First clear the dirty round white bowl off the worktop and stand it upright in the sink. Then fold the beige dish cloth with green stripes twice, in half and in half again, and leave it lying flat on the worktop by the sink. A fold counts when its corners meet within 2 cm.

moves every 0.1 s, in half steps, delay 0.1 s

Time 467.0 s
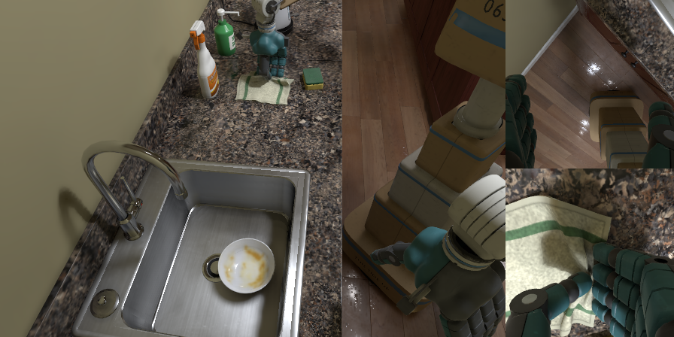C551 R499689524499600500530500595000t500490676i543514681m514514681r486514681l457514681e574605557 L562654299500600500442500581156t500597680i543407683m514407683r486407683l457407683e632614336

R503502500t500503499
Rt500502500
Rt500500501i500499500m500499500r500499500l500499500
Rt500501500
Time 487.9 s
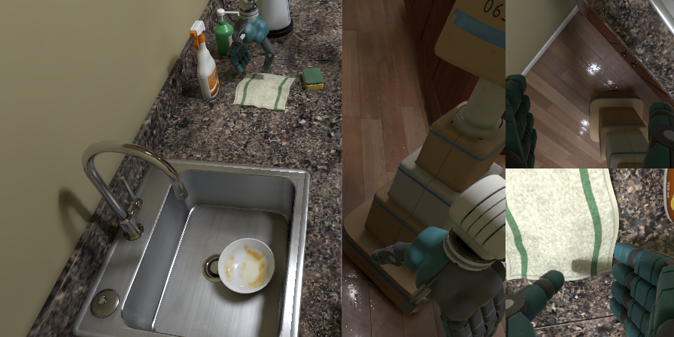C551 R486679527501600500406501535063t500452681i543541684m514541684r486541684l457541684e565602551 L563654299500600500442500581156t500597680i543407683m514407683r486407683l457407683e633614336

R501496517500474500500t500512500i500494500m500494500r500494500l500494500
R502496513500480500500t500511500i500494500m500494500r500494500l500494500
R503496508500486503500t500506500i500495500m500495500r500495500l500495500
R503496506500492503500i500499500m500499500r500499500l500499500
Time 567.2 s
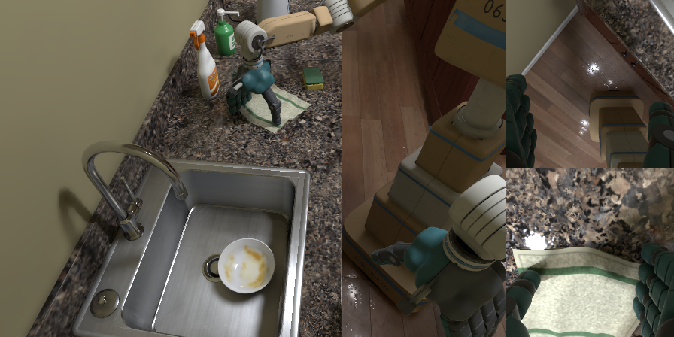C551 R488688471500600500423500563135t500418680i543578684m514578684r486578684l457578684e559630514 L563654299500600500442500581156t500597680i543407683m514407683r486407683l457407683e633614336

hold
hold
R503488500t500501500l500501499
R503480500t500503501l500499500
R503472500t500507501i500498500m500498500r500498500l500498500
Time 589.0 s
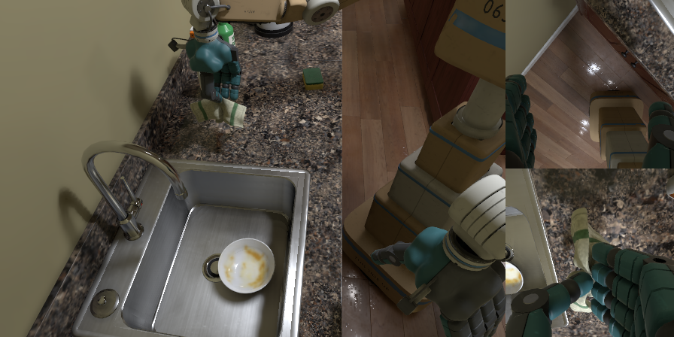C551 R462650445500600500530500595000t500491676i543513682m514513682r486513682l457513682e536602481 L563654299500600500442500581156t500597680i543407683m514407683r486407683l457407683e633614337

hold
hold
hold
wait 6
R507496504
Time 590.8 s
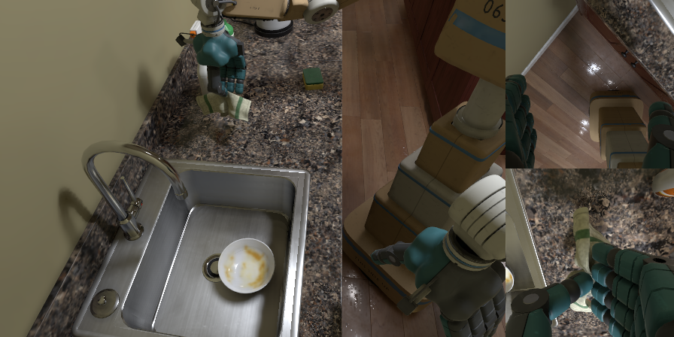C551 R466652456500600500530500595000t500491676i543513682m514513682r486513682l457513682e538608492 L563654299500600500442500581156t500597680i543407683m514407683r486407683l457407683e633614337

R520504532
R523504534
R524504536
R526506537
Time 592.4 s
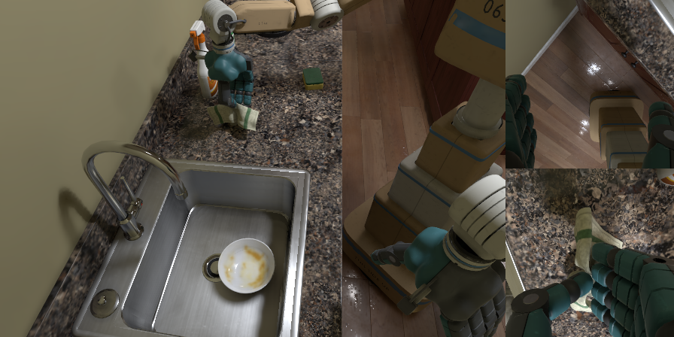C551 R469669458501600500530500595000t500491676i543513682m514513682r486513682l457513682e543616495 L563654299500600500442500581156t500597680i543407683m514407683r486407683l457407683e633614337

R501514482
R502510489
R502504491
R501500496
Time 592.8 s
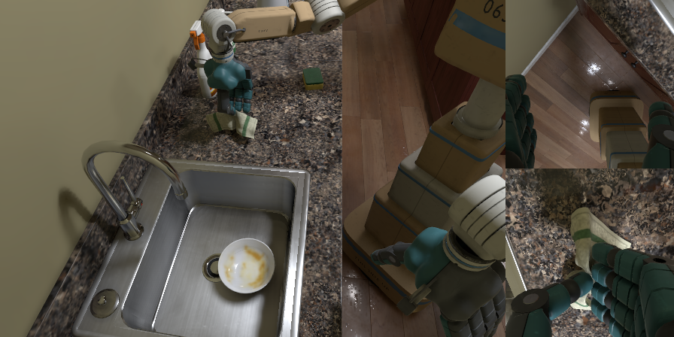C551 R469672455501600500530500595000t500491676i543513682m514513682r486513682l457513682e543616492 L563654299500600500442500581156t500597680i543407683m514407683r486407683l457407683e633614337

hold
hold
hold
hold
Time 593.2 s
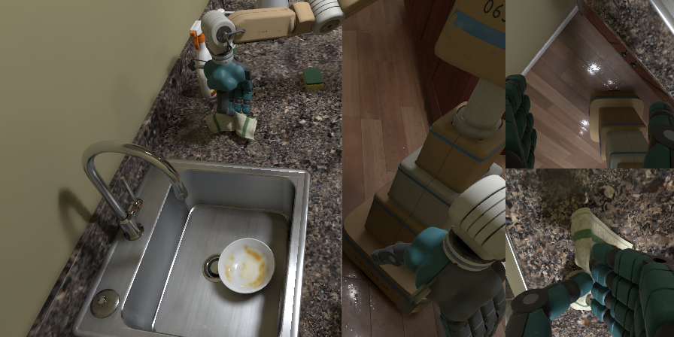C551 R468672454500600500530500595000t500491676i543513682m514513682r486513682l457513682e543616491 L563654299500600500442500581156t500597680i543407683m514407683r486407683l457407683e633614337

hold
hold
hold
R506496500
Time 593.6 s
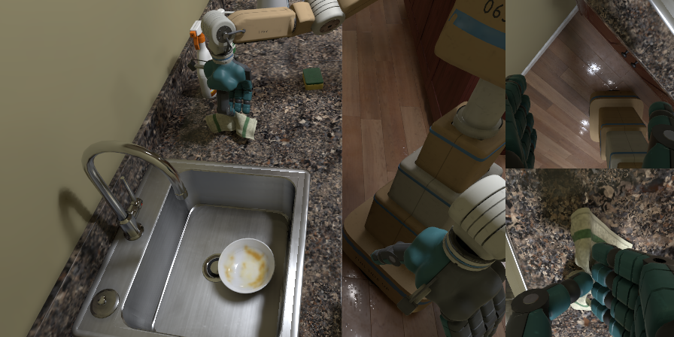C551 R468672455500600500530500595000t500491676i543513682m514513682r486513682l457513682e543616491 L563654299500600500442500581156t500597680i543407683m514407683r486407683l457407683e633614337

hold
R504498501
R504500504
R506506505
R507508507
R507510510501500501500
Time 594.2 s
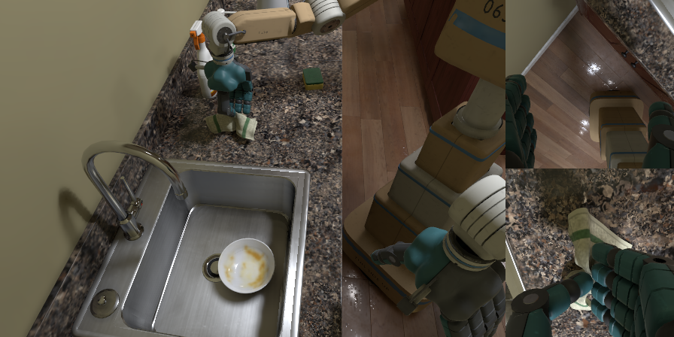C551 R469673455500600500530500595000t500491676i543513682m514513682r486513682l457513682e544617492 L563654299500600500442500581156t500597680i543407683m514407683r486407683l457407683e633614337

R508512512
R509512514
R508508518
R508506518
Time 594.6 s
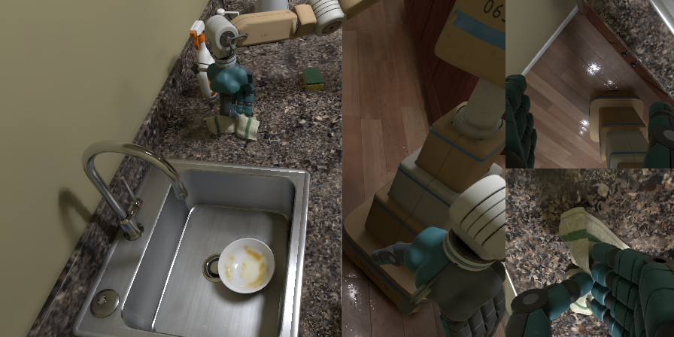C551 R470677458500600500530500595000t500491676i543513682m514513682r486513682l457513682e545619494 L563654299500600500442500581156t500597680i543407683m514407683r486407683l457407683e633614337

R509510519
R511512518
R509510517
R508512515
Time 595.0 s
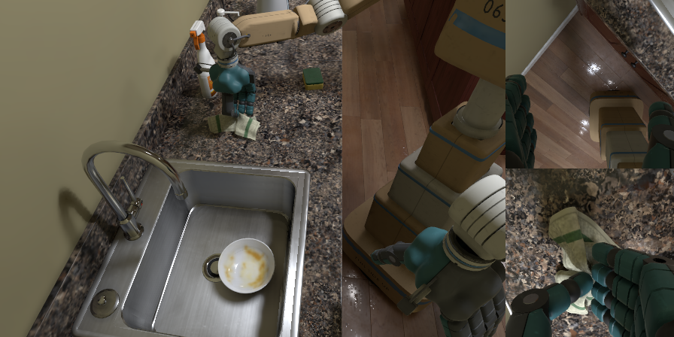C551 R471680462500600500530500595000t500491676i543513682m514513682r486513682l457513682e547620497 L563654299500600500442500581156t500597680i543407683m514407683r486407683l457407683e633614337

R506514514
R507514510
R507512507
R506510503
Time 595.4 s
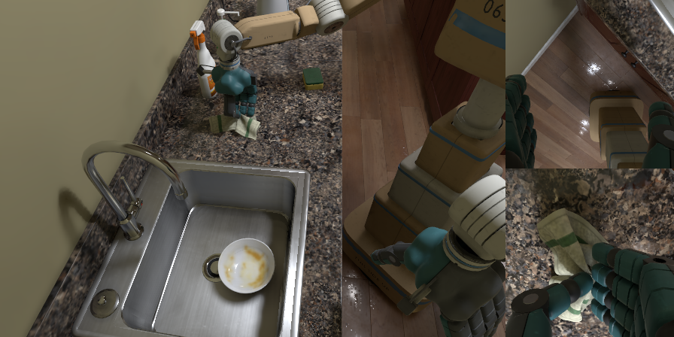C551 R471684464500600500530500595000t500491676i543513682m514513682r486513682l457513682e548622499 L563654299500600500442500581156t500597680i543407683m514407683r486407683l457407683e633614336

R504506501
hold
hold
R504498498
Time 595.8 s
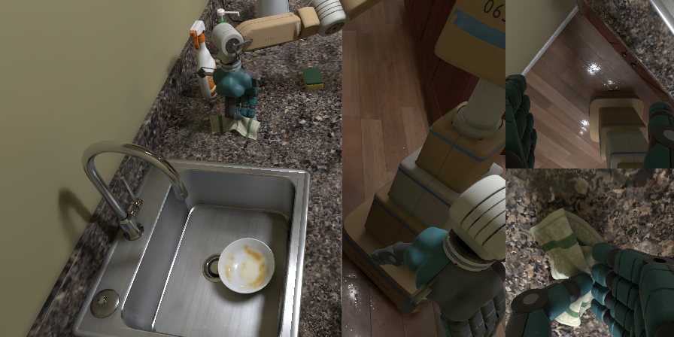C551 R472686465500600500530500595000t500491676i543513682m514513682r486513682l457513682e548622499 L563654299500600500442500581156t500597680i543407683m514407683r486407683l457407683e633614336

hold
R503496500
R504492501
R503486500
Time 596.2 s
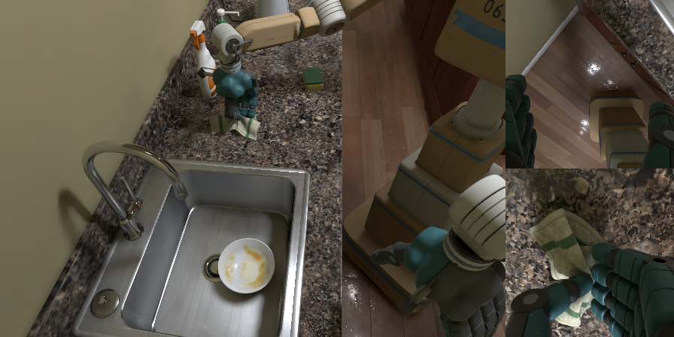C551 R471686465500600500530500595000t500491676i543513682m514513682r486513682l457513682e548622499 L563654299500600500442500581156t500597680i543407683m514407683r486407683l457407683e633614337

R501480499
R500478494
R500480489
R498484485
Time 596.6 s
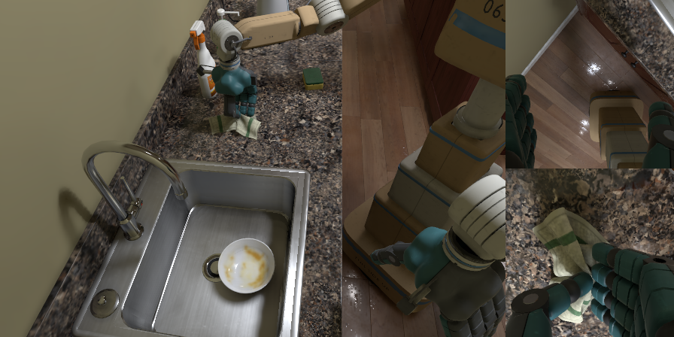C551 R471683464500600500530500595000t500491676i543513682m514513682r486513682l457513682e548621499 L562654299500600500442500581156t500597680i543407683m514407683r486407683l457407683e633614337

R498490479
R496494475
R498496476
R496496478
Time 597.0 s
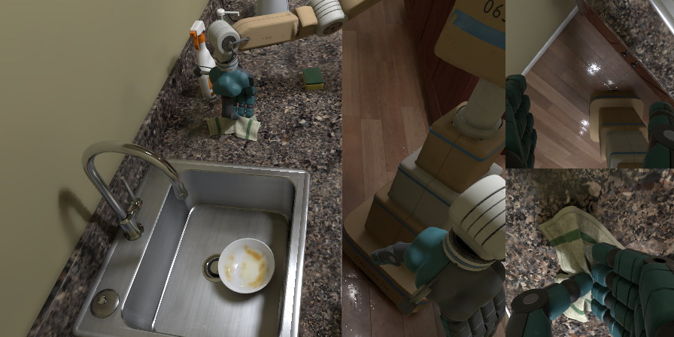C551 R470682460500600500530500595000t500491676i543513682m514513682r486513682l457513682e546620495 L563654299500600500442500581156t500597680i543407683m514407683r486407683l457407683e633614336

R496500480
R498504479
R498506479
R499506480
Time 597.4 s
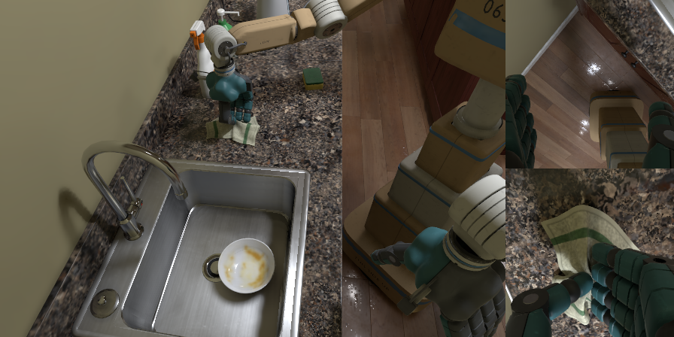C551 R468683455500600500530500595000t500491676i543513682m514513682r486513682l457513682e545619489 L563654299500600500442500581156t500597680i543407683m514407683r486407683l457407683e633614337

R499506480
R499508480
R499506483
R501506487
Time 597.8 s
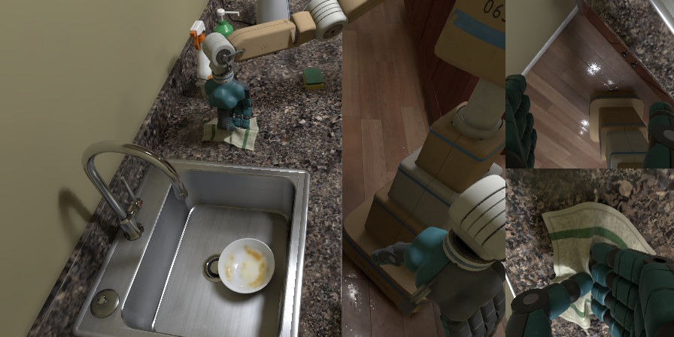C551 R467685451500600500530500595000t500491676i543513682m514513682r486513682l457513682e544617484 L563654299500600500442500581156t500597680i543407683m514407683r486407683l457407683e633614337

R502504491
R503502494
hold
R506496500
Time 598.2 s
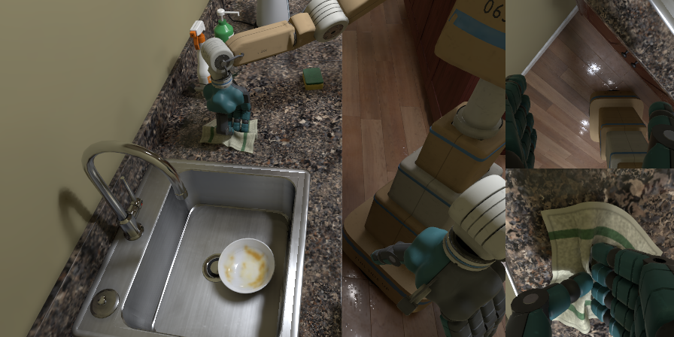C551 R466687448500600500530500595000t500491676i543513682m514513682r486513682l457513682e543616481 L563654299500600500442500581156t500597680i543407683m514407683r486407683l457407683e633614337

Rt500510496
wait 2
Ri500495498m500495498l500495498
R507498501
Rt500510495
R504500501t500508497i500496499m500496499r500496499l500496499
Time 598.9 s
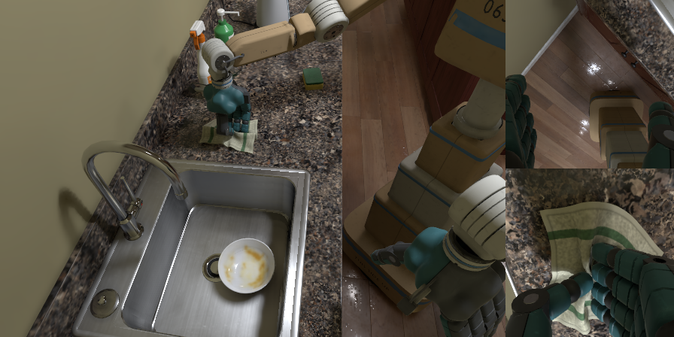C551 R466688448500600500530500595000t500491676i543513682m514513682r486513682l457513682e543616481 L563654299500600500442500581156t500597680i543407683m514407683r486407683l457407683e633614337

R506500503t500499501i500499500m500499500r500499500l500500501
R507498504t500489503i500505501m500505501r500505501l500505501
R507498507t500489504i500503501m500504501r500503501l500503501
R507498510t500483504i500509501m500510501r500510501l500509501
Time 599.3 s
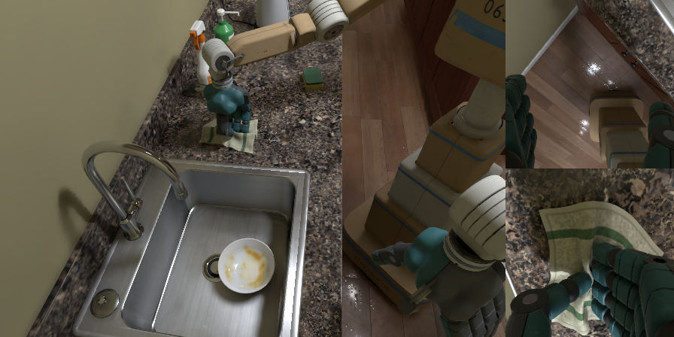C551 R466688449500600500530500595002t500487678i543515682m514515682r486515682l457515682e543616481 L563654299500600500442500581156t500597680i543407683m514407683r486407683l457407683e633614337

R509500511t500492502i500503501m500506501r500506501l500503501
R509500511t500491501i500507501m500511501r500511501l500507501
R507498510t500497500i500502500m500507501r500507501l500503500
R507498510t500493500i500507501m500513501r500513501l500509501
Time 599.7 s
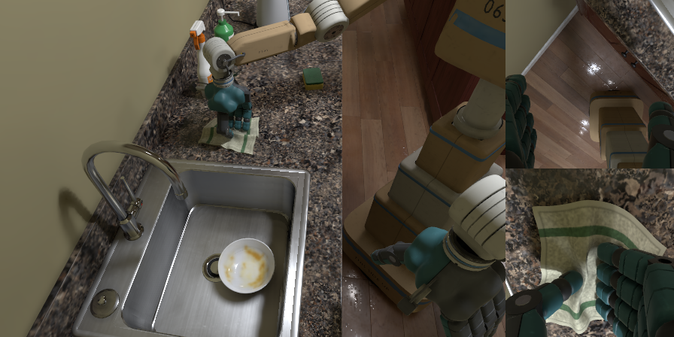C551 R466688450500600500530500595020t500476680i543521683m514521683r486521683l457521683e544617483 L563654299500600500442500581156t500597680i543407683m514407683r486407683l457407683e633614337

R509500511t500498500i500501500m500509501r500509501l500504500
R509500511t500493500i500505500m500513500r500513500l500506500
R509500511t500497500i500499500m500509500r500509500l500502500
R509498511t500492500i500504500m500514500r500514500l500507500
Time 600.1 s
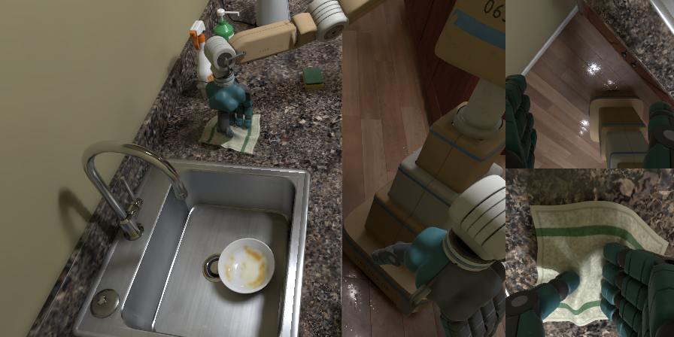C551 R467688452500600500530500595032t500471680i543529683m514529683r486529683l457529683e544618485 L563654299500600500442500581156t500597680i543407683m514407683r486407683l457407683e633614337

R506498511t500497500i500499500m500510500r500510500l500503500
R506500511t500492500i500504500m500515500r500515500l500507500
R507498510t500496500i500499500m500510500r500510500l500499500
R509498508t500492500i500503500m500515500r500515500l500504500
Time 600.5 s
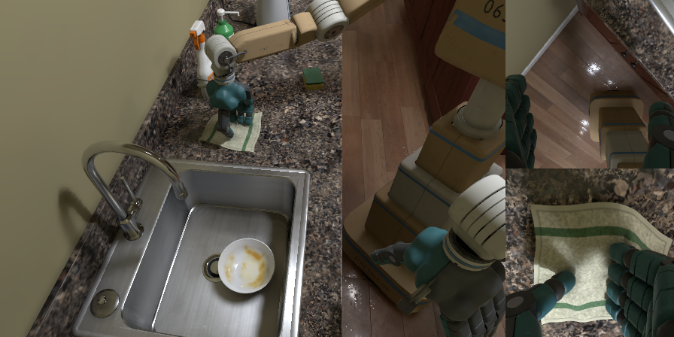C551 R467688453500600500530500595046t500466680i543537683m514537683r486537683l457537683e545619486 L563654299500600500442500581156t500597680i543407683m514407683r486407683l457407683e633614337

R507500507t500491500i500503500m500516499r500516499l500504500
Rr500516499
R506498503t500494500m500513499
Rt500496500m500509500r500509500l500496501
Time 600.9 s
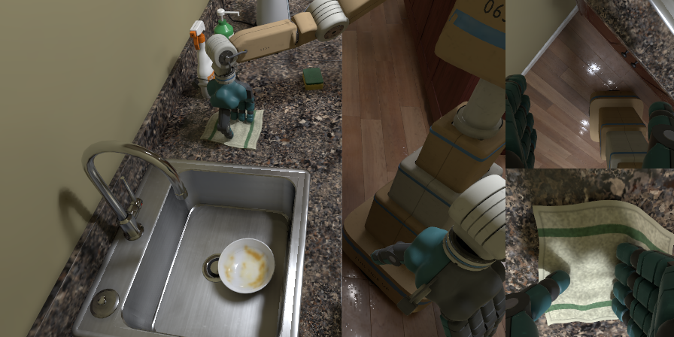C551 R468688454500600501530500595062t500458680i543546683m514546683r486546683l457546683e545619487 L563654299500600500442500581156t500597680i543407683m514407683r486407683l457407683e633614337

Ri500500501m500511500r500511500l500500501
Rt500504499i500499500m500502500r500502500l500499500
Rt500508499i500497500m500498500r500498500l500497500
Rt500512498i500494500m500494500r500494500l500494500
Rt500512498i500494500m500494500r500494500l500494500
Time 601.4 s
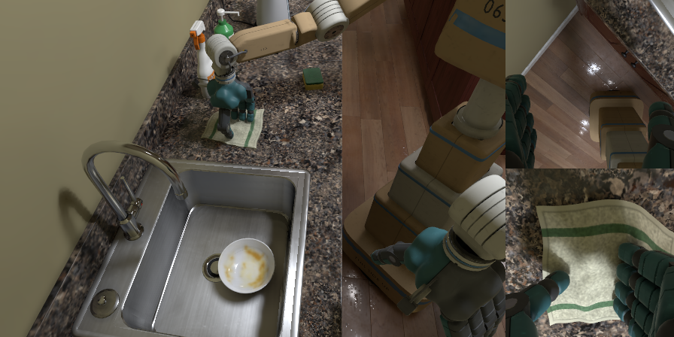C551 R468688455500600501530499595058t500462680i543546683m514546683r486546683l457546683e545619487 L563654299500600500442500581156t500597680i543407683m514407683r486407683l457407683e633614337

Ri500494500m500494500r500494500l500494500
R503494500t500504500
R504486498t500496501i500499500m500499500r500499500l500499500
R504474498t500488502i500501500m500501500r500501500l500501500
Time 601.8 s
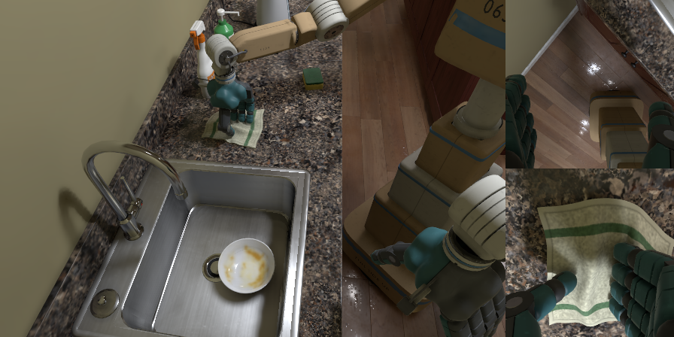C551 R468688455500600501530499595046t500469678i543541683m514541683r486541683l457541683e545619487 L563654299500600500442500581156t500597680i543407683m514407683r486407683l457407683e633614337

R504464501t500486501
R506462503499492499500t500489501
R506466503499478499500
R506470503500468500500t500497500
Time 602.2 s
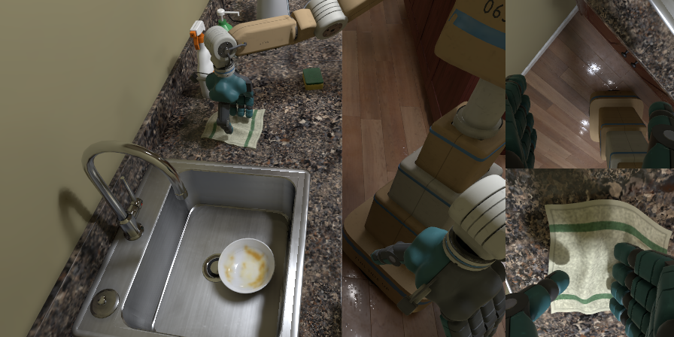C551 R468681455500600500523500597059t500457680i543542683m514542683r486542683l457542683e544618490 L563654299500600500442500581156t500597680i543407683m514407683r486407683l457407683e633614337

R504474504500466500500t500499500
R506478505500468500500i500499500m500499500r500499500l500499500
R507480504500468500500
R509482505500468500500
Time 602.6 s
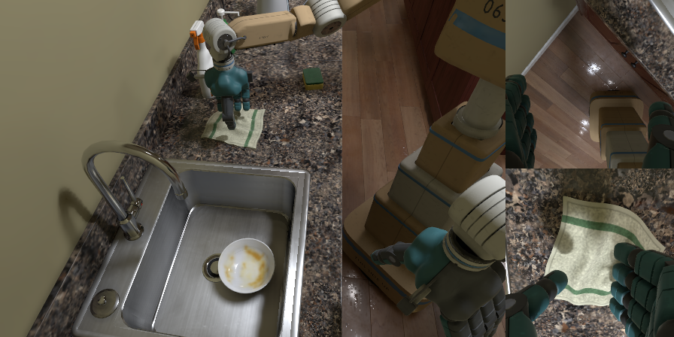C551 R468677455500600500501500600060t500456680i543542683m514542683r486542683l457542683e544618491 L563654299500600500442500581156t500597680i543407683m514407683r486407683l457407683e633614337

R507484504499466499500
R507488504499468499500
R506488503500468500500
R504490501500468500500
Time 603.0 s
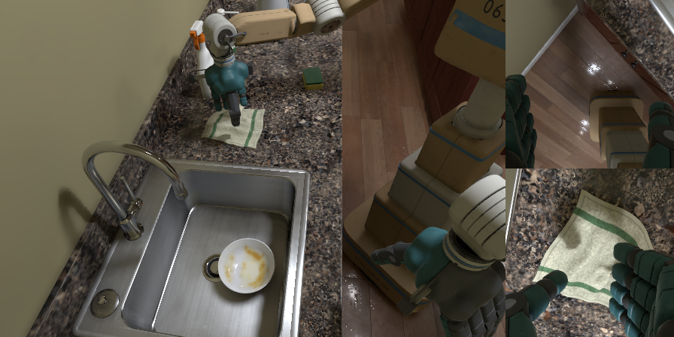C551 R469675456501600499475501597060t500456680i543541683m514541683r486541683l457541683e544617492 L563654299500600500442500581156t500597680i543407683m514407683r486407683l457407683e633614337

R504490501500468500500
R507492501500468500500t500502500
R507492501500468500500t500505500i500498500m500498500r500498500l500498500
R506492503500468500500t500501500i500499500m500499500r500499500l500499500
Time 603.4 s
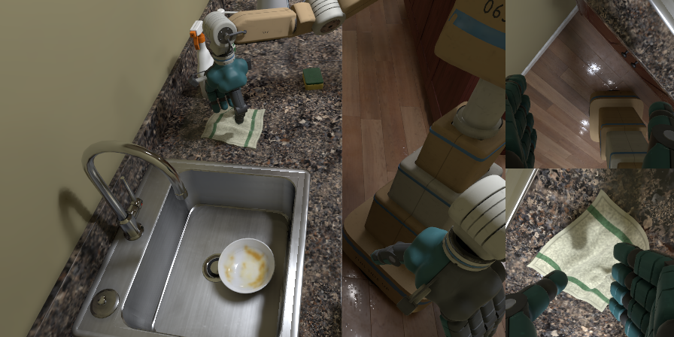C551 R469674456501600500452501588059t500456680i543541683m514541683r486541683l457541683e544617493 L563654299500600500442500581156t500597680i543407683m514407683r486407683l457407683e633614337

R506492503500468500500
R506494503500468500500
R504494501500468500500
R504492501499468501500
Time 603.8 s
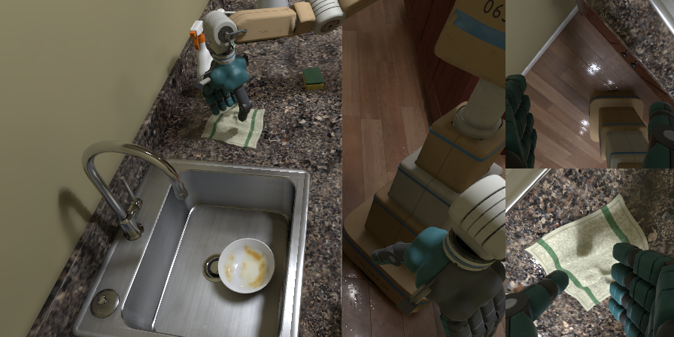C551 R469673457501600500429501571057t500457680i543540683m514540683r486540683l457540683e544617493 L563654299500600500442500581156t500597680i543407683m514407683r486407683l457407683e633614337

R504492501499468501500
R504494501500468500500
R504494501500468500500
R506494500500470500500
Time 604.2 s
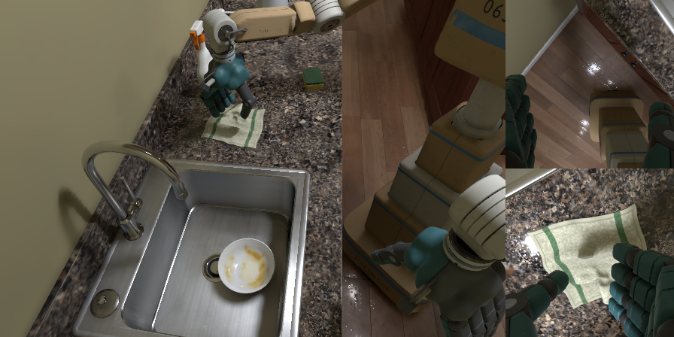C551 R470673457501600500414501551057t500457680i543540683m514540683r486540683l457540683e544617494 L563654299500600500442500581156t500597680i543407683m514407683r486407683l457407683e633614337

R504494501501472501500
R503494500501478501500
R504496498500484500500
R504496498500490500500
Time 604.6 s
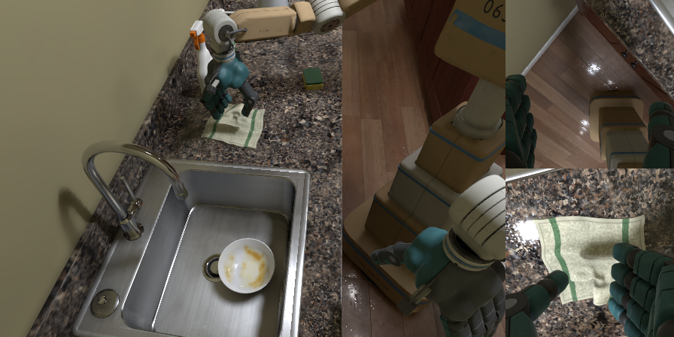C551 R469673457501600500407500536057t500457680i543540683m514540683r486540683l457540683e544617494 L563654299500600500442500581156t500597680i543407683m514407683r486407683l457407683e633614337

hold
hold
R504502501
R506508503
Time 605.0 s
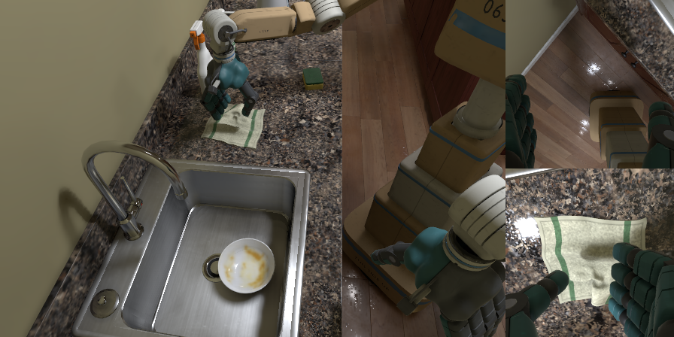C551 R469673457501600500406500533057t500457680i543540683m514540683r486540683l457540683e544617493 L563654299500600500442500581156t500597680i543407683m514407683r486407683l457407683e633614337

R506516503
R506520503499500501500
R507526504500500503500
R507528507
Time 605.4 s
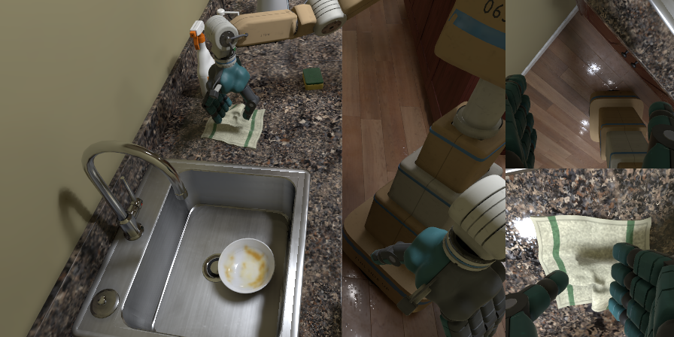C551 R470677457500600500406500533057t500457680i543540683m514540683r486540683l457540683e545619493 L563654299500600500442500581156t500597680i543407683m514407683r486407683l457407683e633614337

R506524505500502503500
R505522507
R503516506500500503500
R504510504
